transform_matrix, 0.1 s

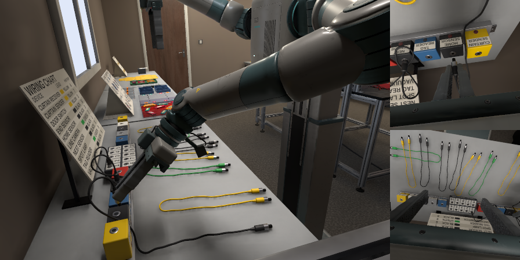R 517 -80 431, 0 0 -100, 0 100 0, 128. L 690 349 125, 71 0 -70, 0 100 0, 13. Base. Camera 624 841 447, -22 -90 -36, -96 26 -6
right matrix: -1.000 0.001 -0.002 0.517 0.001 1.000 -0.001 -0.080 0.002 -0.001 -1.000 0.431; gripper: 0.128
left matrix: -0.700 -0.001 0.714 0.690 0.001 1.000 0.002 0.349 -0.714 0.002 -0.700 0.125; gripper: 0.013
base: 0.000 0.000 0.000

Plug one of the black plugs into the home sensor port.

right matrix: -1.000 0.002 -0.001 0.517 0.002 1.000 -0.001 -0.080 0.001 -0.001 -1.000 0.431
left matrix: -0.635 -0.001 0.773 0.698 -0.007 1.000 -0.005 0.348 -0.773 -0.009 -0.635 0.109; gripper: 0.000
